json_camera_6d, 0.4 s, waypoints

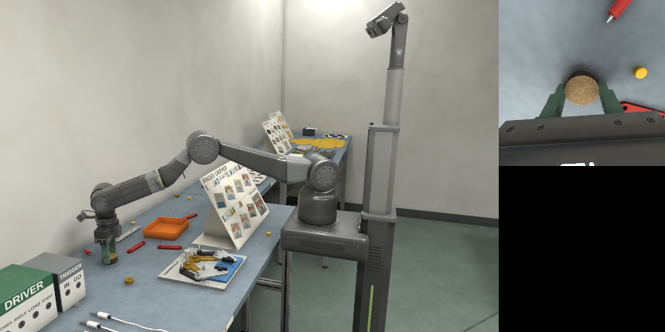R -486 315 1317, 0 97 24, 1 -24 97, 49. Base. Camera 644, 0 -97 -24
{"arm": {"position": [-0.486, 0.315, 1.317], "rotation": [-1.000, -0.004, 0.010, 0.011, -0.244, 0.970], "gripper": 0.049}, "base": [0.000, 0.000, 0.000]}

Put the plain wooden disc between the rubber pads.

{"arm": {"position": [-0.485, 0.307, 1.314], "rotation": [-1.000, -0.004, 0.010, 0.011, -0.244, 0.970], "gripper": 0.039}, "base": [0.000, 0.000, 0.000]}
